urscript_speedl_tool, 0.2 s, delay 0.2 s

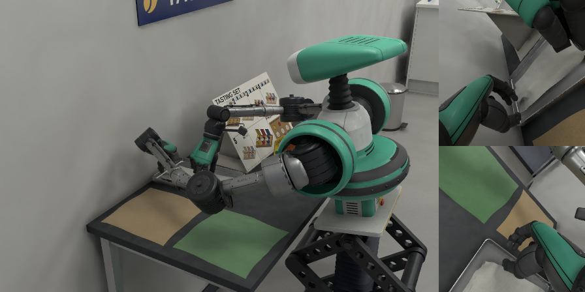R -59 783 1434, 0 98 20, -50 17 -85, 23, tips 15 28 124, 24 65 125, 6 66 125, -10 41 66, -21 39 59. L -214 784 1524, -18 94 30, -51 17 -84, 22, tips 15 -28 124, 24 -66 126, 6 -65 125, -10 -40 66, -22 -39 60. Base. Camera 1676, -1 42 91, 100 3 0

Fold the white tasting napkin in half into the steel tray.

speedl(in_tool([-0.001, 0.029, -0.035, -0.10, -0.01, 0.01]), a=5) # right
rq_move(195) # right
set_thumb([0.000, 0.000, 0.000]) # right
set_index([0.000, 0.000, 0.000]) # right
set_middle([0.000, 0.000, 0.000]) # right
set_ring([0.000, 0.000, 0.000]) # right
set_little([0.000, 0.000, 0.000]) # right
speedl(in_tool([-0.012, 0.027, -0.035, -0.08, 0.00, 0.02]), a=5) # left
rq_move(196) # left
set_thumb([0.000, 0.000, 0.000]) # left
set_index([0.000, 0.000, 0.000]) # left
set_middle([0.000, 0.000, 0.000]) # left
set_ring([0.000, 0.000, 0.000]) # left
set_little([0.000, 0.000, 0.000]) # left
set_base([0.000, 0.000, 0.00])
